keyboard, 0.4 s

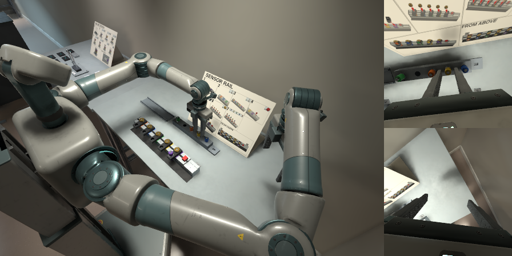R 276 570 395, 0 100 0, 7 0 -100, 128. L 27 747 709, 0 100 0, 70 0 -71, 40. Base. Camera 814, -1 71 70, 100 1 0

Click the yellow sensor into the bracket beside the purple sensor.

L> a1 f8
